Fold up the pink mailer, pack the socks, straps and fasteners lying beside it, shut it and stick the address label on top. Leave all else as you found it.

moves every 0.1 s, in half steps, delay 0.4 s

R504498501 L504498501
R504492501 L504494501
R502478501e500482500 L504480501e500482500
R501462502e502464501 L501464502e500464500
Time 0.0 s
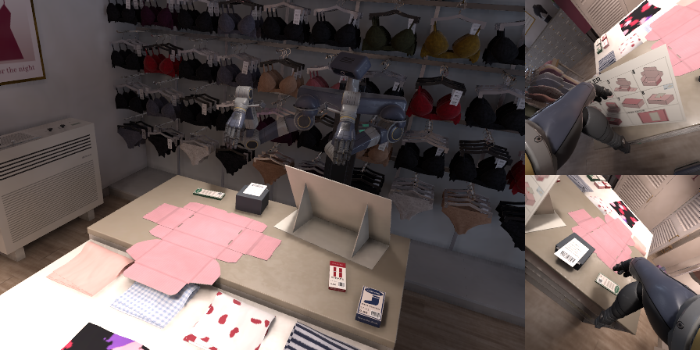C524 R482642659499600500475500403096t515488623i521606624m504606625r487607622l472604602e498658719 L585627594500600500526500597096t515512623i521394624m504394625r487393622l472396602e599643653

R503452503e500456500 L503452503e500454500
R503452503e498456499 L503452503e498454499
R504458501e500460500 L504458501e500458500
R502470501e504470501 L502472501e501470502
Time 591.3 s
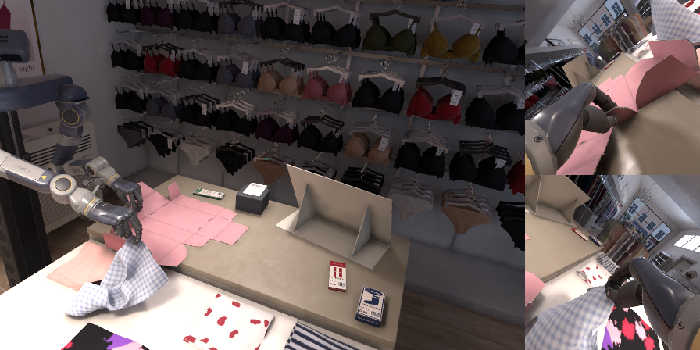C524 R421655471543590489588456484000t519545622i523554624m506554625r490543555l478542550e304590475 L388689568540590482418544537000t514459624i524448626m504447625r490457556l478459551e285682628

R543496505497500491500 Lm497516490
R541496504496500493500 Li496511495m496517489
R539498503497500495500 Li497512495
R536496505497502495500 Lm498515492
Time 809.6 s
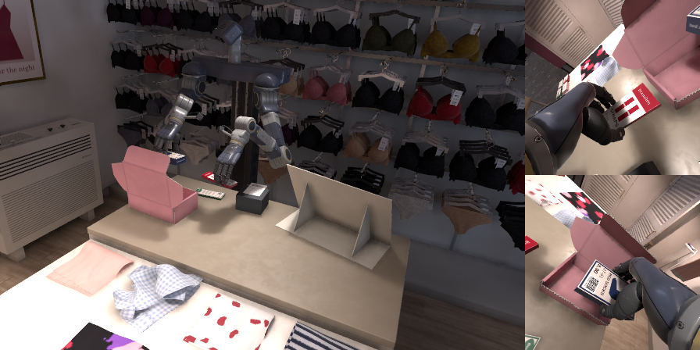C524 R413646611494599491462489408068t516510624i521596627m504589625r488590621l472590609e389647692 L473657584496600495547506588050t515487624i521422625m504422626r487425622l472410609e532655653

R486542490503502497500
R492520498
R497506503500500500500
hold
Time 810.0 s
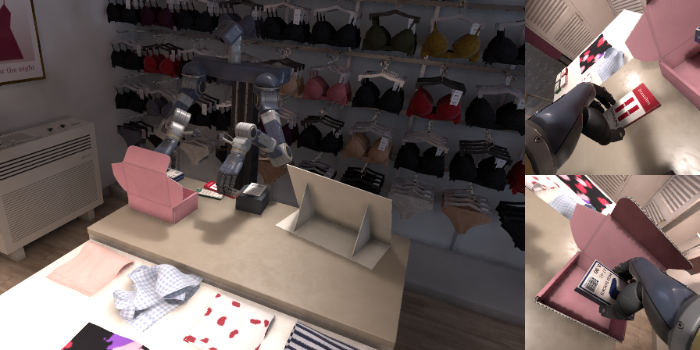C524 R412661599497600499457498410068t516510624i521596627m504589625r488590621l472590609e392644687 L477660572499600500544500590050t515487624i521422625m504422626r487425622l472410609e532649646

hold
hold
hold
L497498503
R497496503
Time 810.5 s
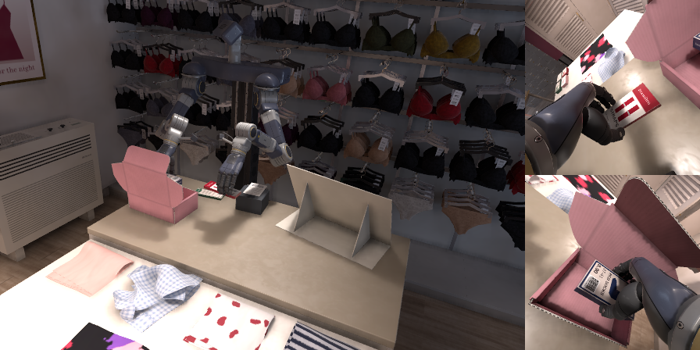C524 R411665598498600500456500410068t516510624i521596627m504589625r488590621l472590609e393645688 L477660572499600500544500590050t515487624i521422625m504422626r487425622l472410609e532649646

L499498504i500507500r501501500
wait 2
R498524501
R495550503
R493562502
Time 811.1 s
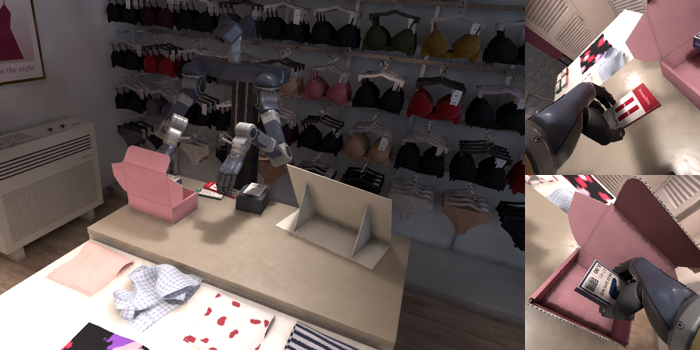C524 R411665598498600500456500410068t516510624i521596627m504589625r488590621l472590609e393645688 L477660572500600500544500590050t515487624i521422625m504422626r487425622l472410609e532649646

R493564502500502500500
R495566503
R497564503
R499554504
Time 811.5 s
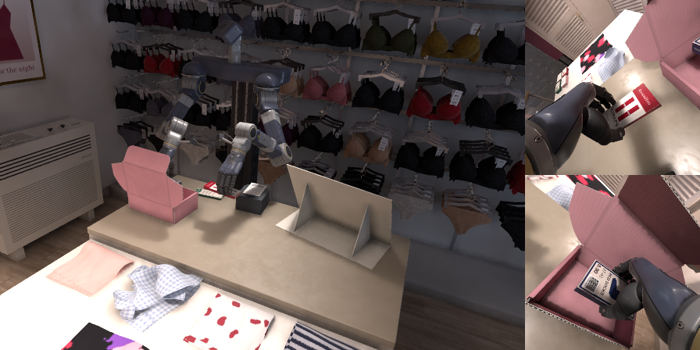C524 R410670598498600500456500410068t516510624i521596627m504589625r488590621l472590609e393647690 L477660572499600500544500590050t515487624i521422626m504422626r488425622l472410609e532649646

R499544504
R499536502
R501528502 Lt501486499i500508499m499505499
R501516502
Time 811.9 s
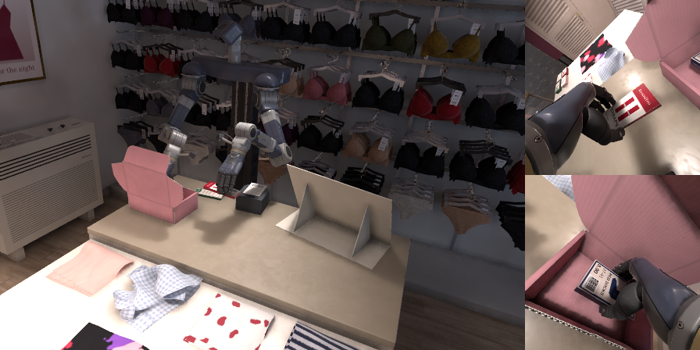C524 R409685598499600501456500410068t516510624i521596627m504589625r488590621l472590609e395651694 L477660572500600500544500590050t515487624i521422626m504422626r488425622l472410609e532649646

Rt500508500m500493500
Rt500503500m500498500r500499500
Rt500499500i500501500m500501500r500501500l500501500
Rt500498500i500502500m500502500r500503500l500502499
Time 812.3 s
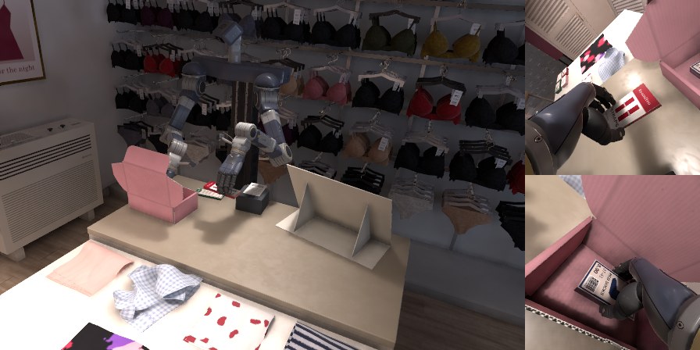C524 R409693598498600501456500410068t516510624i521596627m504589625r488590621l472590609e396653695 L477660572500600500544500590050t515487624i521422626m504422626r488425622l472410609e532649646

Rt500497500i500503499m500503500r500504500l500504499
Rt500496500m500504500r500505500l500505498
Rt499489500i500507498m500506500r500506500l500507497
Ri500510497l500505498
Rr500502500
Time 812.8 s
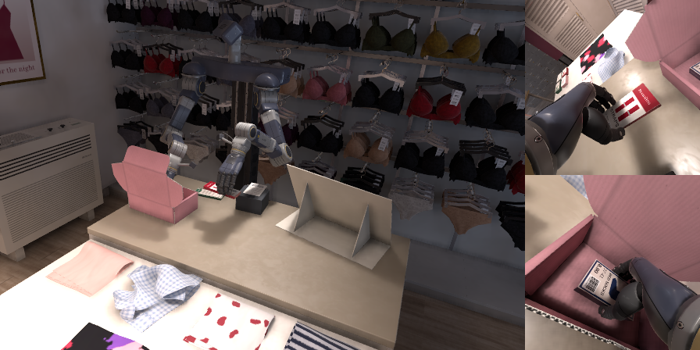C524 R410694598498600501456500410071t516508625i521597627m504591625r488591621l472590609e396653696 L477660572500600500544500590050t515486624i521422626m503422626r488425622l472410609e532649646

hold
Ri500501500
Ri500498501
Ri500497501
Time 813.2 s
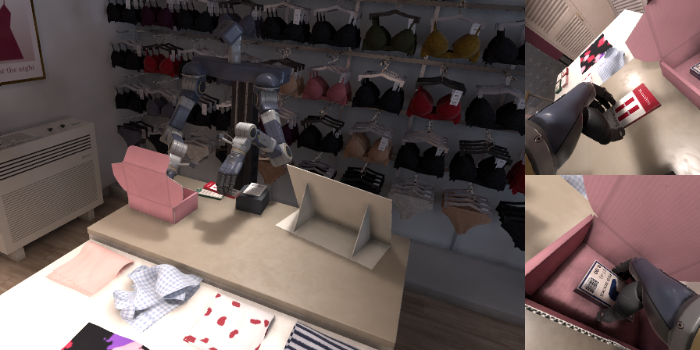C524 R409694598498600501456500410088t515497625i521602625m504597625r488598621l472598606e396653696 L477660572500600500544500590050t515486624i521422626m503422626r488425622l472410609e532649646

Ri500498500
Ri500496500
Ri500497500
Ri501500499
Ri501503498
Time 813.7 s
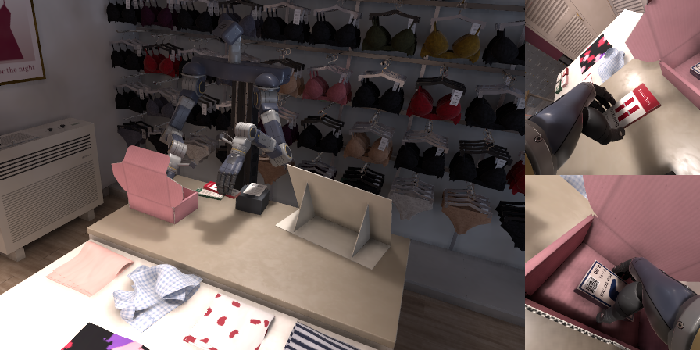C524 R409694598498600501456500410089t515496625i521601626m504597625r488598621l472598606e396653696 L477660572500600500544500590050t515486624i521422626m503422626r488425622l472410609e532649646

Ri500502498
hold
Ri500503498
Ri500503499
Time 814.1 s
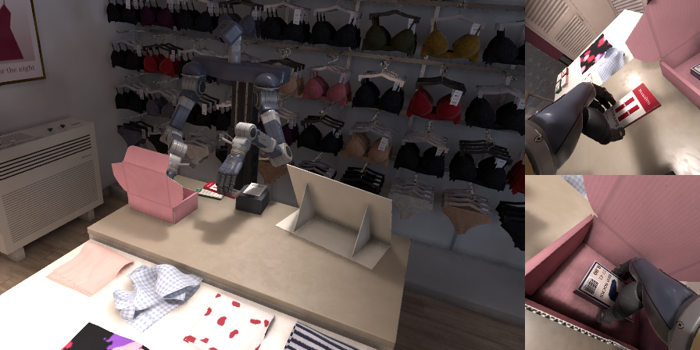C524 R409694598498600501456500410085t515496625i521594628m504597625r488598621l472598606e396653696 L477660572500600500544500590050t515486624i521422626m503422626r488425622l472410609e532649646

hold
R501498502
R501492502
R501470504e490490493
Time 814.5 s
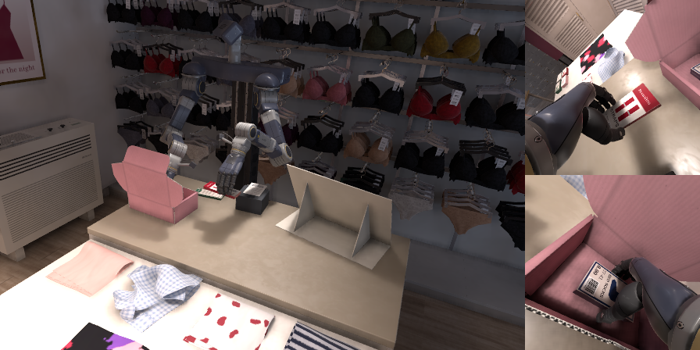C524 R409694598498600501456500410087t515496625i521597626m504597625r488598621l472598606e396653696 L477660572499600500544500590050t515486624i521422626m503422626r488425622l472410609e532649646

R501444504
R501420504
R501402504r500499500l500499500
R489392509499500498500t500505501i500498501m500499500
R473394515495498496500t500503500i500497500m500497500r500497500l500498501
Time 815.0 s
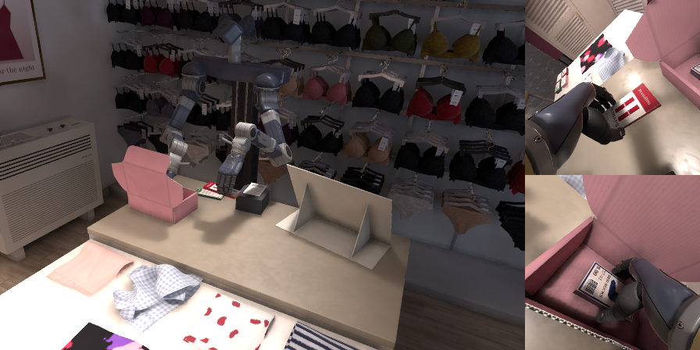C524 R410691598498600500456500410087t515496625i521598625m504597625r488598621l472598606e395653695 L477660572499600500544500590050t515486624i521422626m503422626r488425622l472410609e532649646

R443414531492498493500t500502500i500499500m500499500r500497500
R417438548487498488500t500505500i500497500m500498500r500495500l500496502e453512544 L494498505
R400458560486498485500t500503500i500497500m500495500l500498501e452524563 L476500511
R393466564484498485500r500495500l500496502 L452502521
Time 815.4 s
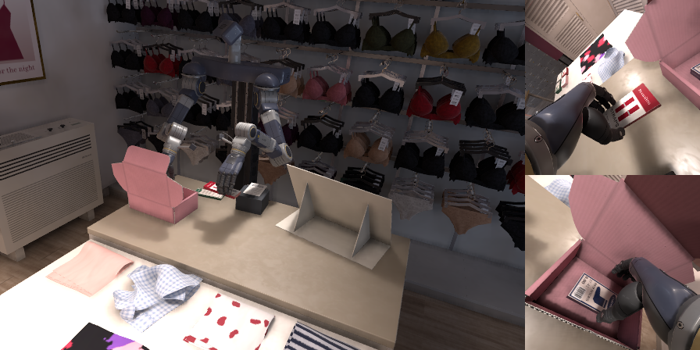C524 R409671599499600500455499410086t515497625i521597626m504597625r488597621l472597606e393648691 L477660572499600500544500590050t515486624i521422626m503422626r488425622l472410609e532649646

R395466562484498485500t500502499i500497499m500495500r500496500l500496502 L431506527
R402464560484498485500i500497500m500495500r500495500 L419508532i499508499m501505499
R404464561486498485500t500503500i500496500m500495500r500496500l500496501 L409508539e458494485
R406462561486498485500t500505500i500495500m500495500r500495500l500496500 L401504545e453492482
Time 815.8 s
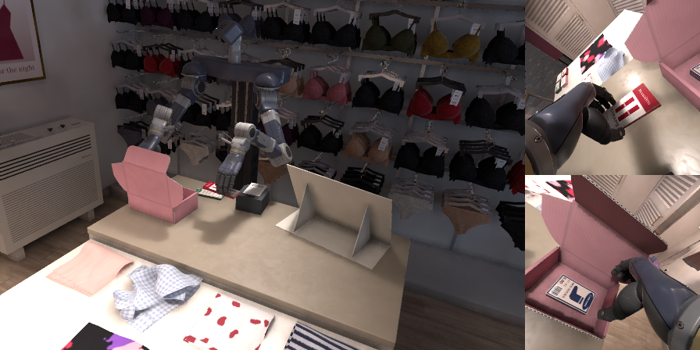C524 R393657607507599491457495410077t515502625i521593626m504594625r488592621l472594607e384650699 L475660573499600500544500590050t515486624i521422626m503422626r488425622l472410609e531649646

R409466560485500487500t500506500m500495500r500496500l500498500 L396504546e445490481
R412470555485500487500i500496500m500495500r500496500l500501499 L395506543500502500500e438488483
R428474543489498488500t500505500i500495500m500496500r500497500l499503498 L397504542e436482485
R447480530492498493500t500501500i500499500m500499500l499501498 L399502543e435480487
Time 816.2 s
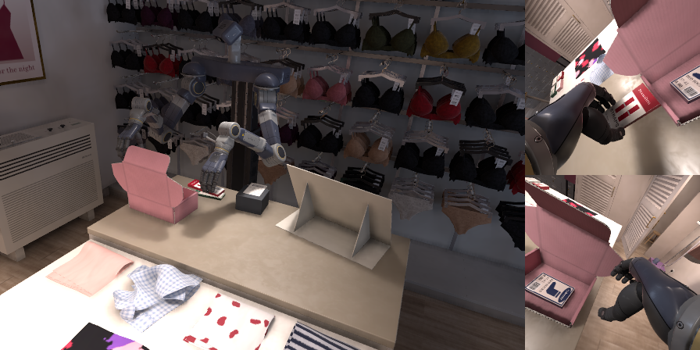C524 R371649620518596479457489410069t515504624i521589626m504587625r488587621l473588610e378655712 L458662579500600500544500590050t515486624i521422626m504422626r488425622l472410609e524650644

R474490515495500496500t500506500i500497500m500499500 L409504539
R494496505t500502500l499504498 L422506535
Rt500504500m500498500l500501499 L441506530
Rt500499500m500499500l500499500 L458502523
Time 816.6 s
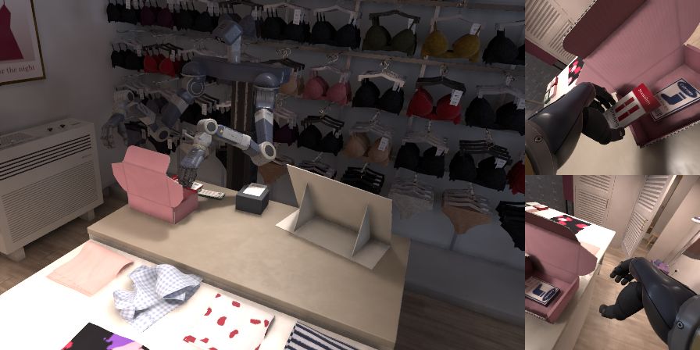C524 R353643630528591469456483412057t515510624i521583625m504581625r488582621l474582611e374655719 L434663589500600500545500589050t515486624i521422626m504422626r488425622l472410609e511647640

Rm500501500 L478500512
Rm500501500
hold
hold
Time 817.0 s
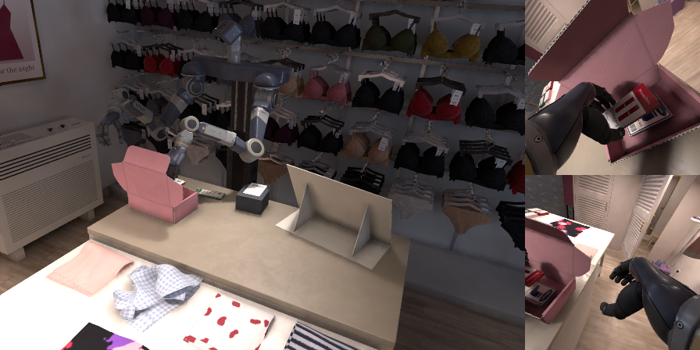C524 R349641632530590467456482412052t515514624i520581625m504580625r488581621l472585609e373654720 L418664595500600500545500589050t515486624i521422626m504422626r488426622l472410609e498644639

hold
hold
R506498502 L506500502
L506500500
